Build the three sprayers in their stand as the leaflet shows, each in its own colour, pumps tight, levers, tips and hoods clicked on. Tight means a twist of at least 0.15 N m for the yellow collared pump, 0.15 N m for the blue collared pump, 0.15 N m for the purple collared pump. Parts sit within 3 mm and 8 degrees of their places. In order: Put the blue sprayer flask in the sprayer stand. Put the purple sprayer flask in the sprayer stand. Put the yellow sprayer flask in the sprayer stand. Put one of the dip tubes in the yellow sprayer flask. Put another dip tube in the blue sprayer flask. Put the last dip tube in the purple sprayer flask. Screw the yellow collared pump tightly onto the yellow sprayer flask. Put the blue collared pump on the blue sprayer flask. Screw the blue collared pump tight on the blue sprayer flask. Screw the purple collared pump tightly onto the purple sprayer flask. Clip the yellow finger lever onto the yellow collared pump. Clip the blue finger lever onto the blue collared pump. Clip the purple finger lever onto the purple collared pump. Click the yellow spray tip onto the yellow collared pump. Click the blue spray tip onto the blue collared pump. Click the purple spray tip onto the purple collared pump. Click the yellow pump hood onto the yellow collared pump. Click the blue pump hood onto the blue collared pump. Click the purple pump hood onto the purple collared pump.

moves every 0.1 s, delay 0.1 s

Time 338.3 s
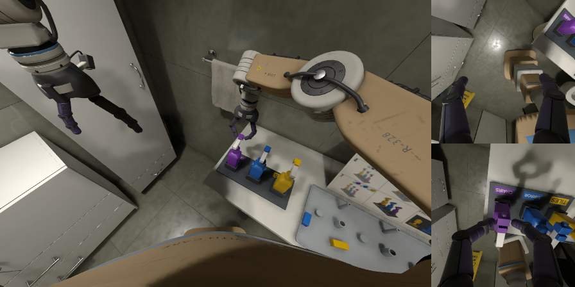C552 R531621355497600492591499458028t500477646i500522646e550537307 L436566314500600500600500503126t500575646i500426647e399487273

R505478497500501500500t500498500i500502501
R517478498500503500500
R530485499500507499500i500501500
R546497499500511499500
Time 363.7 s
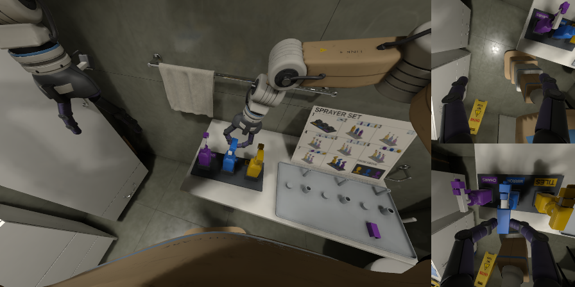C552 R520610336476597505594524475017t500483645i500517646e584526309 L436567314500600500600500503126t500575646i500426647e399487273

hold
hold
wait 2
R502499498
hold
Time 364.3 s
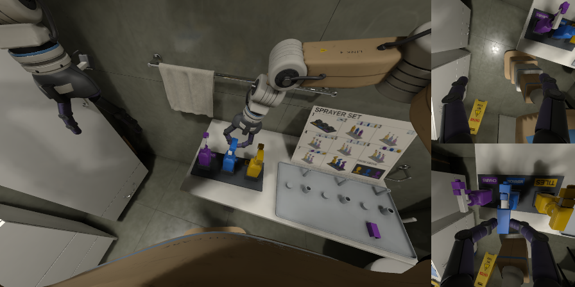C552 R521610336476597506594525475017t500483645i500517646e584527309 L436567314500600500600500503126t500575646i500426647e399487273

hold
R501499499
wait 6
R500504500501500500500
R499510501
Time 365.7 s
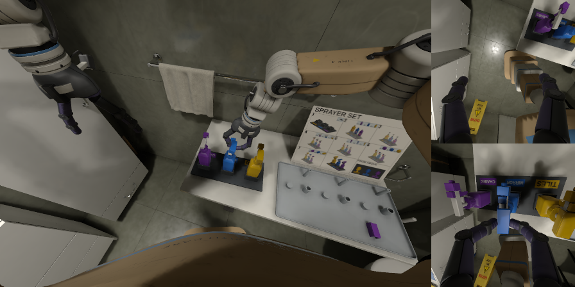C552 R520615337476597507594525475017t500483645i500517646e583530309 L436567314500600500600500503126t500575646i500426647e399487273

R499501499
R498499500
R497499500
R497499500500500499500
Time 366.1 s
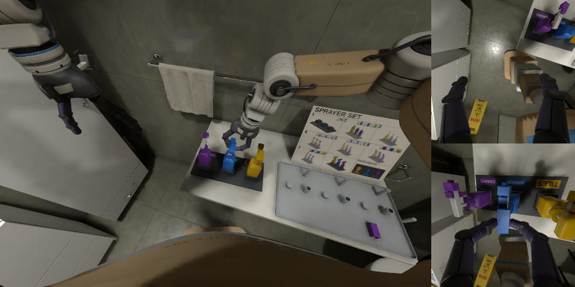C552 R520616337476597507594525475017t500483645i500517646e583530309 L436567314500600500600500503126t500575646i500426647e399487273

R496500500499500493500
R496501500497500487500
R496502500496500484500
R497502499497500485500
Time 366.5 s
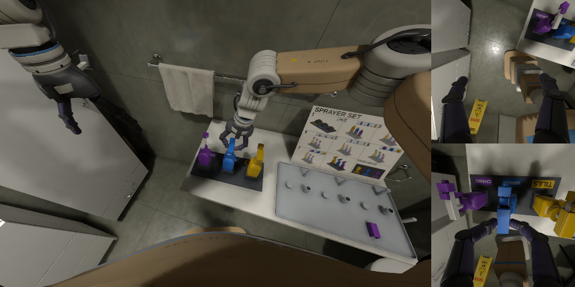C552 R518617337488599504596512475017t500483645i500517646e573529310 L436566314500600500600500503126t500575646i500426647e399487273

R499501499498500491500
R502501499
R503501499500500499500
hold
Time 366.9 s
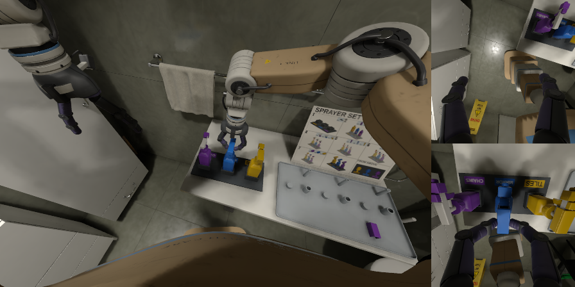C552 R519618338499600501597501475017t500483645i500517646e561529309 L436567314500600500600500503126t500575646i500426647e399487273

hold
hold
R501502499501500500500
R502505500
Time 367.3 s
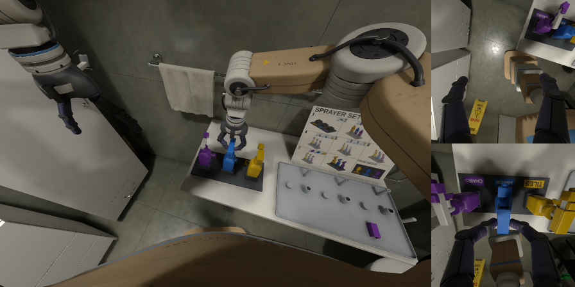C552 R518619338500600501597500475017t500483645i500517646e560529309 L436567314500600500600500503126t500575646i500426647e399487273

R502507500
R502507499
R502505498
hold
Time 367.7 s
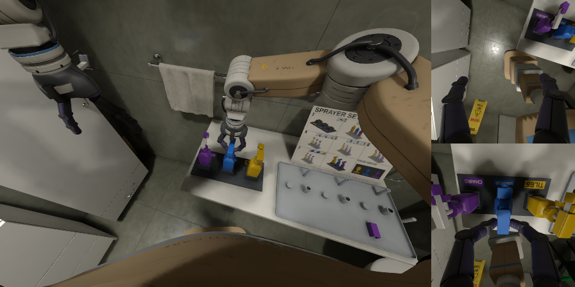C552 R518621338500600501597500475017t500484645i500517646e560531309 L436567314500600500600500503126t500575646i500426647e399487273

R502500499
R502496499
R501492498
R501489498
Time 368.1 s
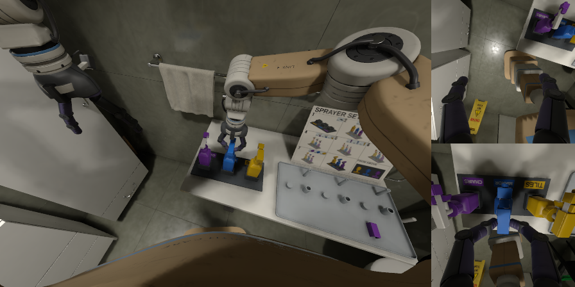C552 R518620338500600501597500475017t500483645i500517646e560530309 L436567314500600500600500503126t500575646i500426647e399487273

R501491498
hold
hold
hold
R502502498t500517492i500474488
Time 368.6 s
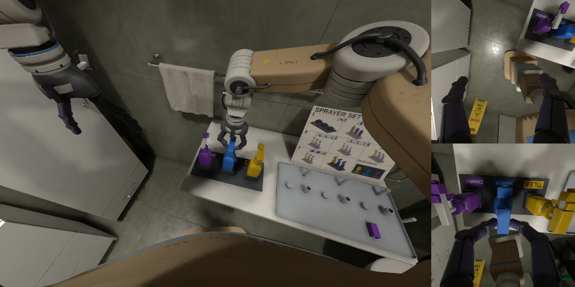C552 R518618338500600501597500475017t500483645i500517646e560528309 L436567314500600500600500503126t500575646i500426647e399487273

R502505497500501500500t500519491i500471486
R502505497t500520491
R502504498t500515493i500477490
Rt500505498i500492497
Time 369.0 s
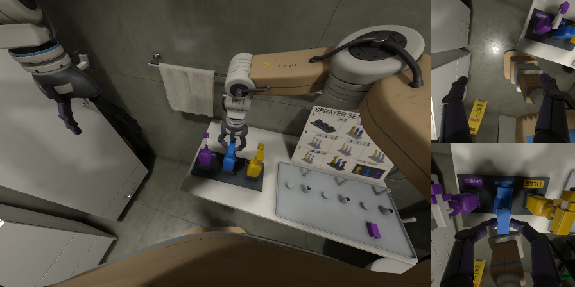C552 R519620337500600501597500474017t500484645i500517646e561530309 L436567314500600500600500503126t500575646i500426647e399487273

R501500499t500499500i500501500
Rt500497500i500503500
Rt500496500i500504500
hold
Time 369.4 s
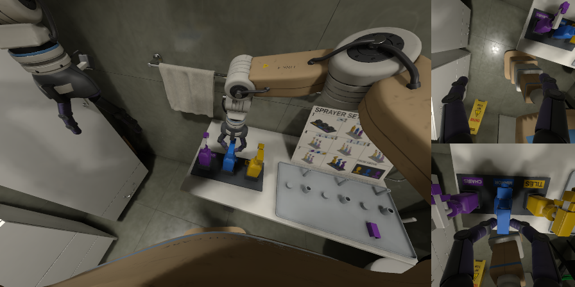C552 R519621338500600501597500474021t500481645i500519646e561530309 L436567314500600500600500503126t500575646i500426647e399487273

hold
hold
R501497498t500499500i500501500
R502487498t500498500
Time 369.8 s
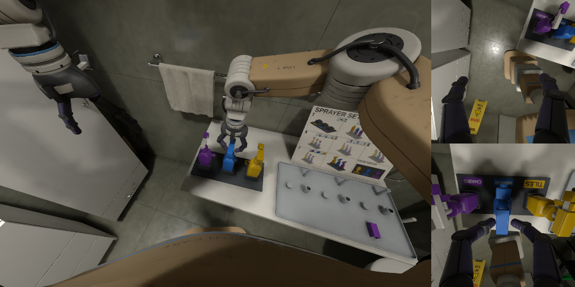C552 R519621338500600501597500474027t500478645i500522646e560530309 L436567314500600500600500503126t500575646i500426647e399487273

R504478498500501501500t500497500i500502500
R513477497500507501500t500498501e513482499
R524482495500515500500e522482499
R538490493500524500500e535487499
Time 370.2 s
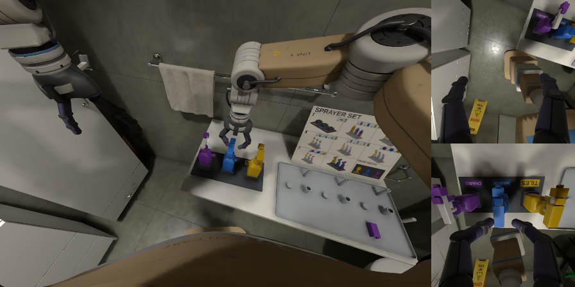C552 R522613337499600502594501467031t500476646i500523646e564525309 L436567314500600500600500503126t500575646i500426647e399487273

R550496491499532500500e545492498
R557498489499536500500e551496495
R560499488499538500500e553501492
R555501489499536500500
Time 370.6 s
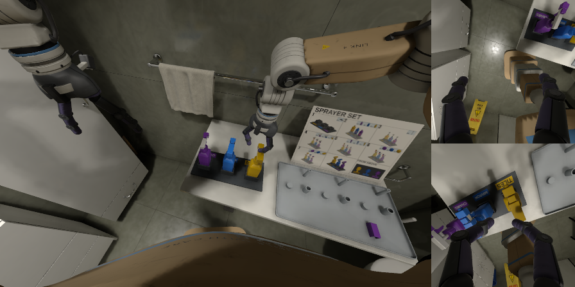C552 R543612333500600502569502428032t500476646i500524646e583521307 L436567314500600500600500503126t500575646i500426647e399487273

R550505491499533500500t500499500
R547515491499530500500
R548524491499531500500
R550529491499532499500
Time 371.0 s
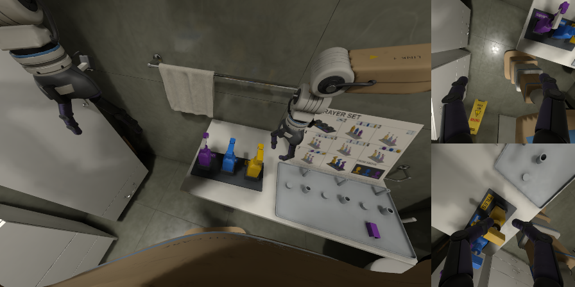C552 R564617330499600501527501404032t500475646i500524646e603525302 L436567314500600500600500503126t500575646i500426647e398487273

R552532490499534499500
R552533490500534500500
R551532490501533500500
R551532490500533499500
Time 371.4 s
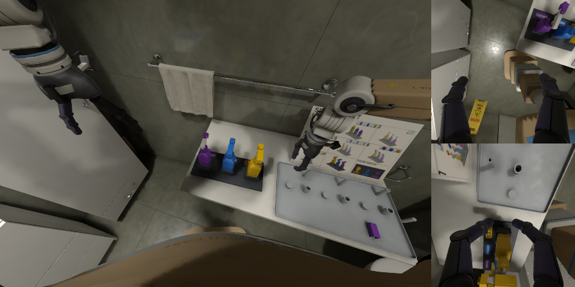C552 R586631326500600500477500403033t500475646i500524646e618535294 L436567314500600500600500503126t500575646i500426647e398487273

R551531491500534499500
R545528492500530500500
R540524492501526500500
R530518494501520499500
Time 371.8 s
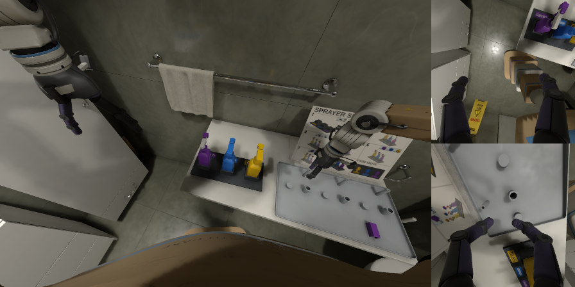C552 R607644323500600499436499423033t500475646i500524646e627543285 L435567314500600500600500503126t500575646i500426647e398487273

R520512495501514499500
R509505497500507500500
hold
hold
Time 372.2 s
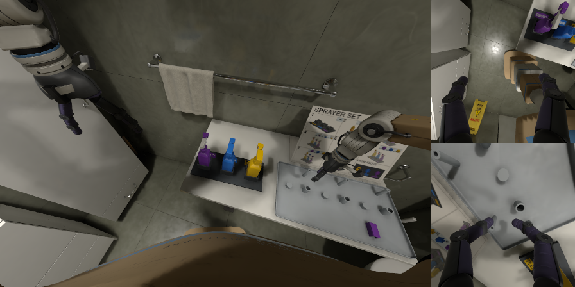C552 R614649321500600499423499436033t500475646i500524646e630546281 L435567314500600500600500503126t500575646i500426647e398487273

R499498499
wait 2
R498498499
R497497499
hold
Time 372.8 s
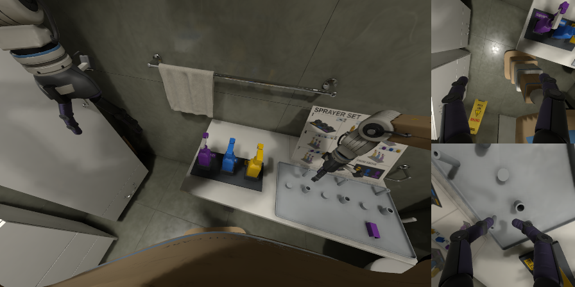C552 R614649321500600499423500436033t500475646i500524646e630546281 L435567314500600500600500503126t500575646i500426647e398487273

hold
hold
B500501495
B501503482
B501505465
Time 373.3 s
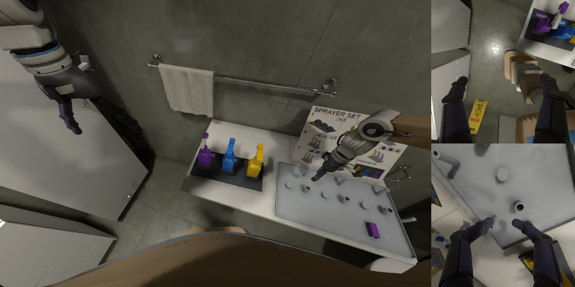C552 R614649321500600499423500436033t500475646i500524646e630546281 L435567314500600500600500503126t500575646i500426647e398487273

B502508451
B502510440
B503511435
B503510437
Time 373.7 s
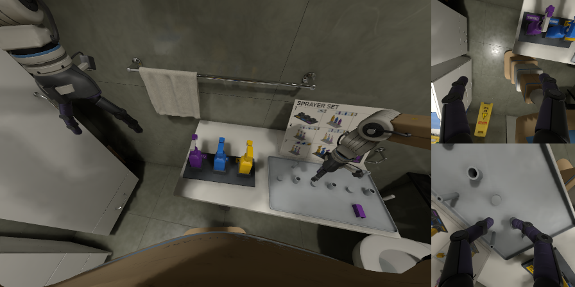C552 R614649321500600499423500436033t500475646i500524646e630546281 L435567314500600500600500503126t500575646i500426647e398487273

B502509443
B501507457
B501504475
hold
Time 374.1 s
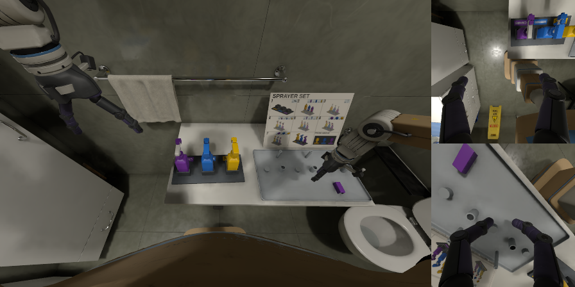C552 R614649321500600499423500436033t500475646i500524646e630546281 L436567314500600500600500503126t500575646i500426647e398487273

hold
hold
hold
R507500498500505500500 B500500500
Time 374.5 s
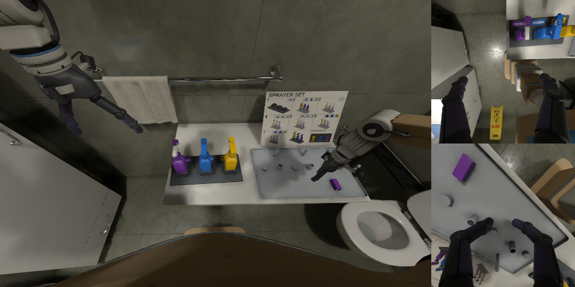C552 R614649321500600499423500436033t500475646i500524646e630546281 L435567314500600500600500503126t500575646i500426647e398487273

R516503496500510500500
R527506495500516500500
R535508494501521500500
R542511493501525499500
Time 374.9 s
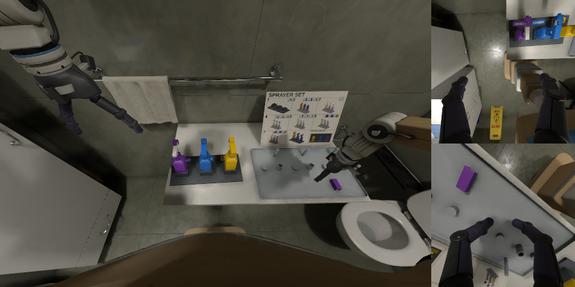C552 R621651320500600499415499447033t500475646i500524646e631547279 L436567314500600500600500503126t500575646i500426647e398487273

R545511492500527499500
R542510493500525500500
R535508494501521500500
R526505495501515499500
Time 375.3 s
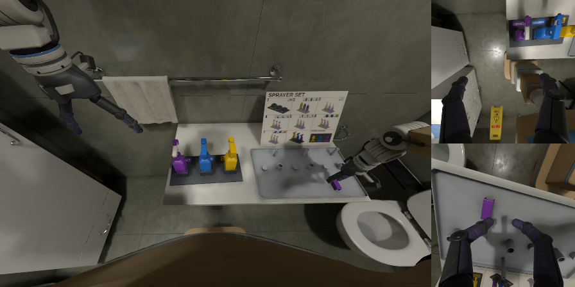C552 R639656318499600499402499481033t500475646i500524646e633551276 L435567314500600500600500503126t500575646i500426647e398487273

R518503496500511499500
R508501497500506499500
R502499499
hold
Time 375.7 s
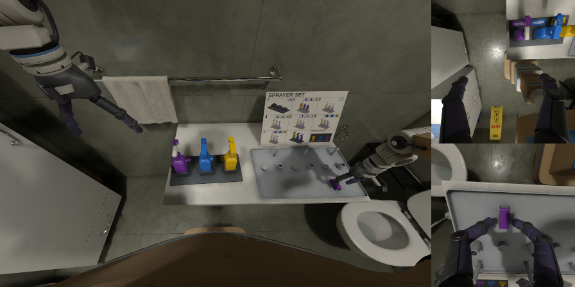C552 R647658316500600500400500499033t500475646i500524646e632554276 L435567314500600500600500503126t500575646i500426647e398487273

hold
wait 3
R498498499
hold
R498498499
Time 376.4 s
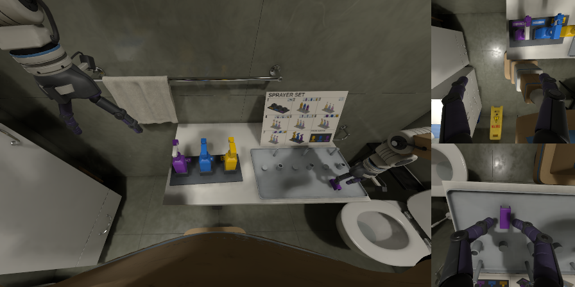C552 R647658317500600500400500499033t500475646i500524646e632554276 L435567314500600500600500503126t500575646i500426647e398487273

hold
hold
R496506502
R494515505501500500500
R495519504
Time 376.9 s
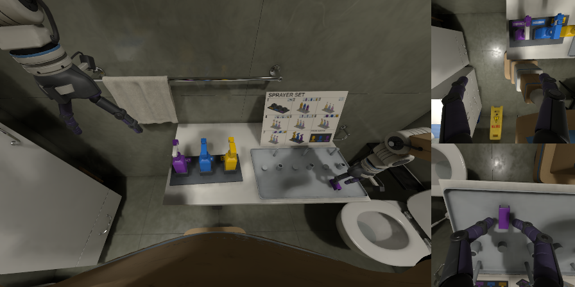C552 R646661318500600500400500499033t500475646i500524646e631554277 L435567314500600500600500503126t500575646i500426647e398487273

R499517501
R499510499
hold
hold
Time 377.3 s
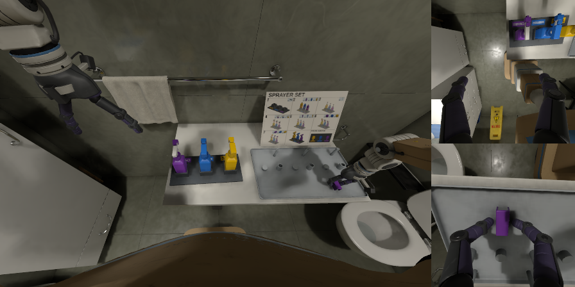C552 R646667318500600500400500499033t500475646i500524646e627560280 L435567314500600500600500503126t500575646i500426647e398487273

Rt500506500i500496501
hold
Rt500506500i500496500
Rt500506500i500494500
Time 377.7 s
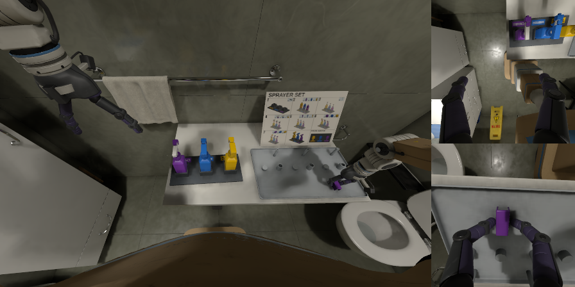C552 R646667318500600500400500499025t500480646i500521647e627560280 L435567314500600500600500503126t500575646i500426647e398487273

Rt500506500i500494500
Rt500501500i500499500
R499498498t500506497i500490496
Rt500513494i500481492
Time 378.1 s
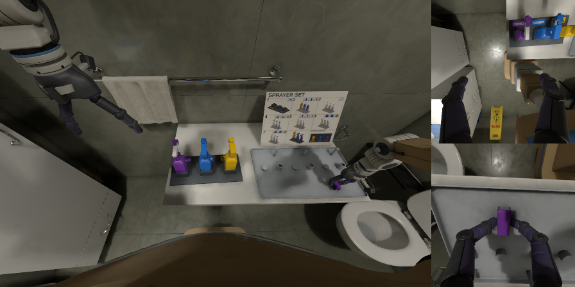C552 R646667319500600500400500499020t500482647i500519647e627560280 L435567314500600500600500503126t500575646i500426647e398487273

Rt500517492i500475488
Ri500476489
Rt500516493i500476489
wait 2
R495487500500498500500
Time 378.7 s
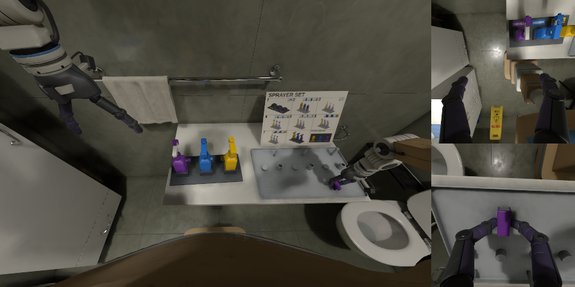C552 R646667318500600500400500499017t500484646i500518646e628560280 L435567314500600500600500503126t500575646i500426647e398487273

R489476500500494500500
R475473502500486500500
R460474504500477500500e505479500
R449474506499470500500e499480506
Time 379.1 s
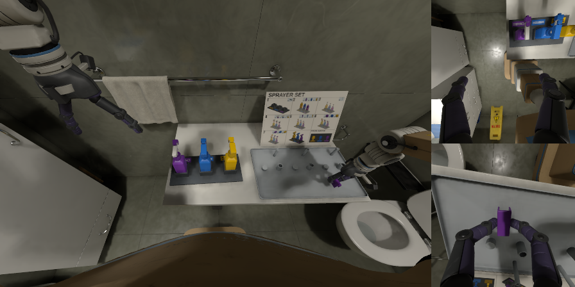C552 R639659320500600501401500484017t500484646i500518646e631554277 L435567314500600500600500503126t500575646i500426647e398487273

R442472507499466500500e495483511
R440472507499464500500e491486515
R439472508500463501500e487487520
R440472508499464501500e482486523
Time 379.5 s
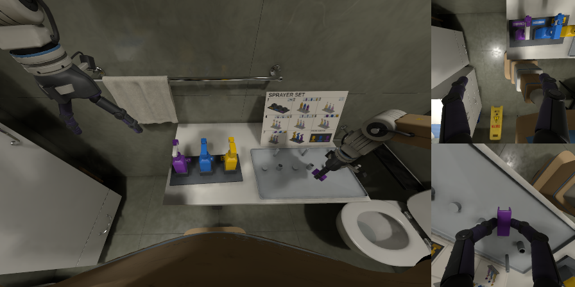C552 R615647323500600501422501438017t500484646i500518646e631546280 L435567314500600500600500503126t500575646i500426647e398487273

R440472507499464500500e477487527
R439472507499464500500e472486529
R439472508499464501500e468484530
R440472508500464501500
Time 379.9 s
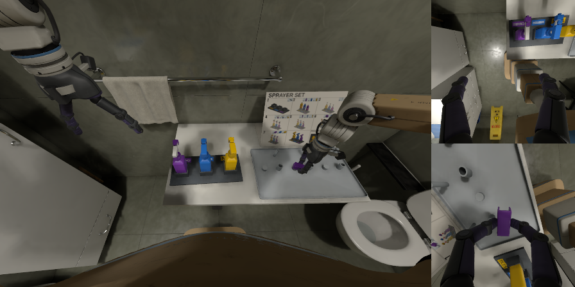C552 R590637327500600500464500407017t500484646i500518646e622541291 L436567314500600500600500503126t500575646i500426647e398487273

R440471507500464500500
R441472507500465500500
R440472508500464500500
R439472508500463500500e446479520
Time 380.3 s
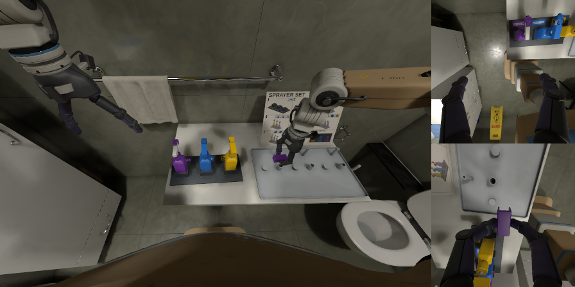C552 R565625331500600500516500401017t500484646i500518646e607533302 L436567314500600500600500503126t500575646i500426647e399487273

R440472507499464500500e444472514
R442473507499465501500e443476509
R444476507500466501500e446482504
R448484506501468501500
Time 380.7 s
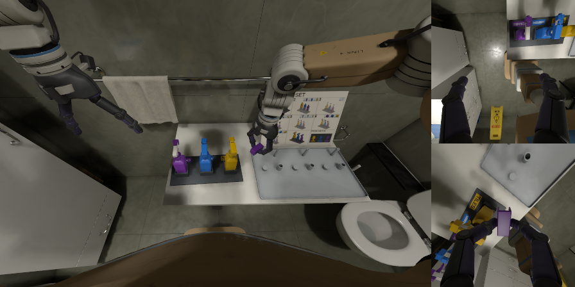C552 R540614335500600499564499423017t500484646i500518646e584523308 L436567314500600500600500503126t500575646i500426647e399487273

R452492505501471501500
R463497504500477500500
R475499503500484500500
R488499501501492501500
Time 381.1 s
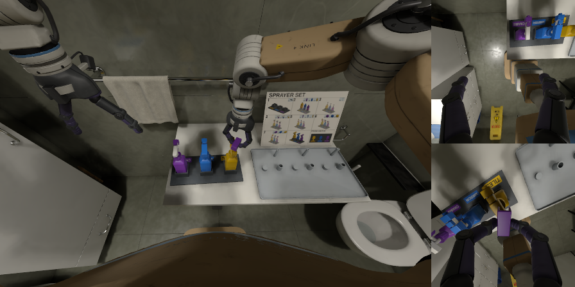C552 R521611337501600499589499454017t500484646i500518646e564520308 L436567314500600500600500503126t500575646i500426647e399487273

hold
hold
hold
hold
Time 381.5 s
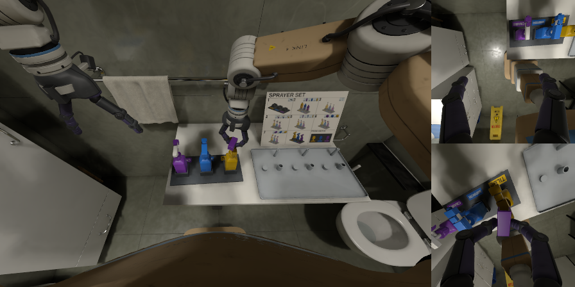C552 R519611338500600500591500458017t500484646i500518646e560520307 L436567314500600500600500503126t500575646i500426647e399487273

hold
R502500499
R504500498
hold
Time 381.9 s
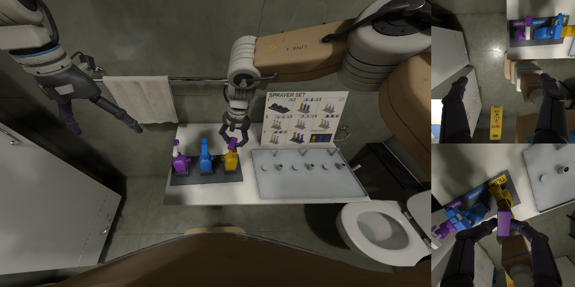C552 R519611338500600500591500457017t500484646i500518646e561520307 L436567314500600500600500503126t500575646i500426647e399487273

hold
hold
hold
B500500505
B500500516
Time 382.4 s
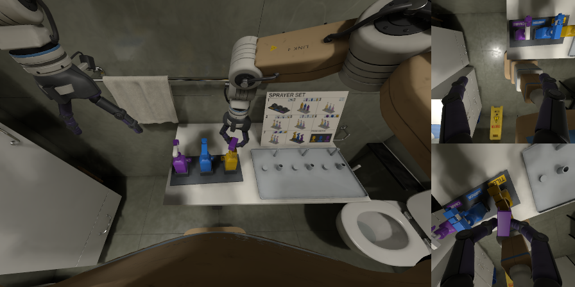C552 R520611338500600500590500457017t500484646i500518646e561520307 L436567314500600500600500503126t500575646i500426647e399487273

B500501530
B501501544
B501501555
B501501566
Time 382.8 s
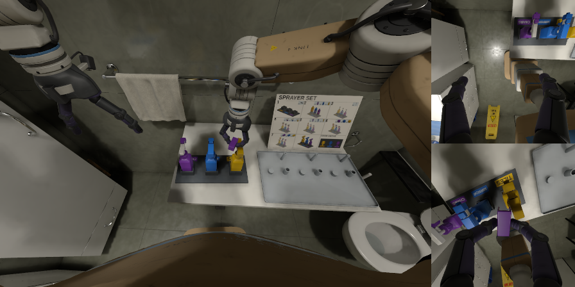C552 R519611338500600500590500457017t500484646i500518646e561520307 L436567314500600500600500503126t500575646i500426647e399487273

B501501572
B501502574
B501502573
B501501570
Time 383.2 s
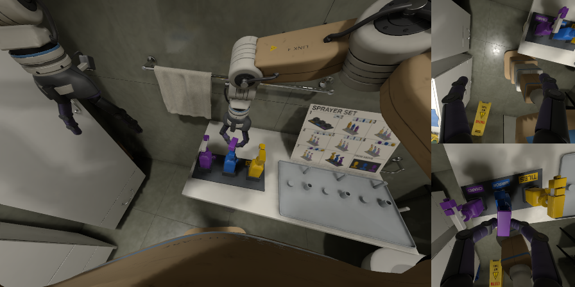C552 R519611337500600500590500457017t500484646i500518646e561520307 L436567314500600500600500503126t500575646i500426647e399487273

R502499499 B501501565
B500501555
B500501544
B500501528
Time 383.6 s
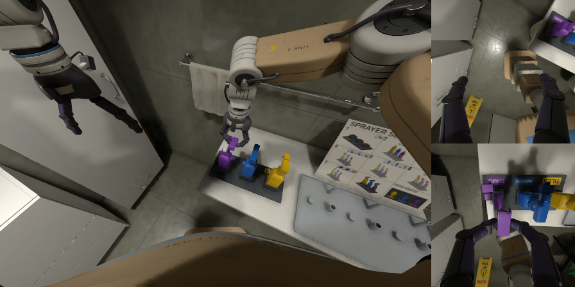C552 R520611338500600500590500457017t500484646i500518646e561520307 L436567314500600500600500503126t500575646i500426647e399487273

B500500513
hold
hold
hold
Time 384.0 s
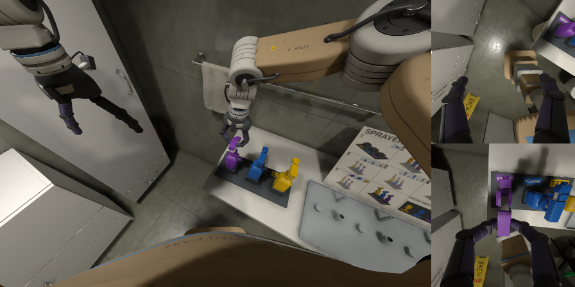C552 R520611338500600500590500457017t500484646i500518646e562520307 L436567314500600500600500503126t500575646i500426647e399487273

hold
R505499500504500506500
R509499502507501513500
R511499503508501515500
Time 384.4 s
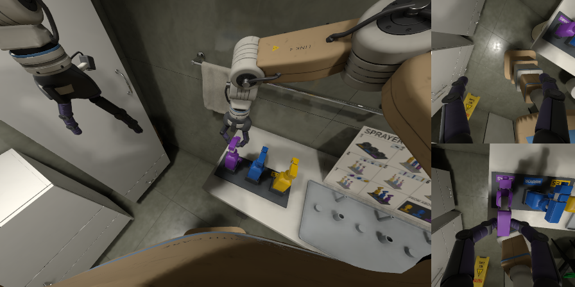C552 R520611338497600502590504457017t500484646i500518646e565520308 L436567314500600500600500503126t500575646i500426647e399487273

R510499503507501513500
R505499501504501508500
hold
R500499499500500501500
